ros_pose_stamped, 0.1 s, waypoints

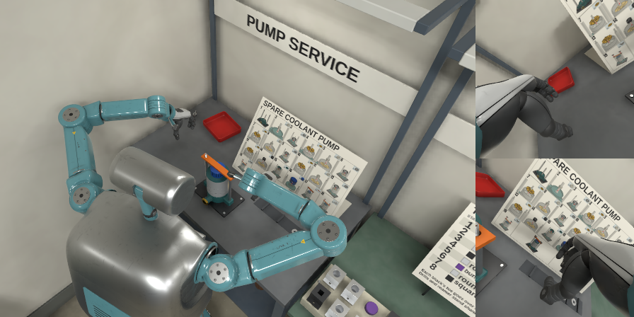R 476 -186 157, 2 8 -100, 96 -26 0, 29, tips 16 16 108, 16 77 109, 6 43 74. L 581 223 173, 0 0 -100, -99 13 0, 66, tips 15 -6 125, 24 -87 125, 7 -87 125. Base. Camera -255 -453 1240, 58 30 -76, 48 -88 3
right_pose: {position: {x: 0.4763, y: -0.1862, z: 0.1572}, orientation: {x: -0.794, y: -0.606, z: -0.035, w: 0.025}}
right_gripper: {position: 0.0288}
right_thumb: {thumb_x: 0.0159, thumb_y: 0.0164, thumb_z: 0.1077}
right_index: {index_x: 0.0162, index_y: 0.0769, index_z: 0.1092}
right_middle: {middle_x: 0.0058, middle_y: 0.0434, middle_z: 0.0739}
left_pose: {position: {x: 0.5807, y: 0.2230, z: 0.1729}, orientation: {x: 0.660, y: -0.751, z: -0.001, w: 0.000}}
left_gripper: {position: 0.0664}
left_thumb: {thumb_x: 0.0153, thumb_y: -0.0057, thumb_z: 0.1246}
left_index: {index_x: 0.0241, index_y: -0.0872, index_z: 0.1251}
left_middle: {middle_x: 0.0066, middle_y: -0.0871, middle_z: 0.1253}
base: {forward: 0.0000, left: 0.0000, turn_left: 0.000}

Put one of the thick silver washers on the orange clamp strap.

right_pose: {position: {x: 0.4777, y: -0.2102, z: 0.1393}, orientation: {x: -0.794, y: -0.608, z: -0.010, w: 0.002}}
right_gripper: {position: 0.0235}
right_thumb: {thumb_x: 0.0159, thumb_y: 0.0187, thumb_z: 0.1071}
right_index: {index_x: 0.0168, index_y: 0.0733, index_z: 0.1067}
right_middle: {middle_x: 0.0058, middle_y: 0.0434, middle_z: 0.0725}
left_pose: {position: {x: 0.5806, y: 0.2235, z: 0.1728}, orientation: {x: 0.656, y: -0.755, z: 0.002, w: 0.001}}
left_gripper: {position: 0.0673}
left_thumb: {thumb_x: 0.0153, thumb_y: -0.0059, thumb_z: 0.1246}
left_index: {index_x: 0.0240, index_y: -0.0874, index_z: 0.1251}
left_middle: {middle_x: 0.0065, middle_y: -0.0873, middle_z: 0.1253}
base: {forward: 0.0000, left: -0.0001, turn_left: 0.000}
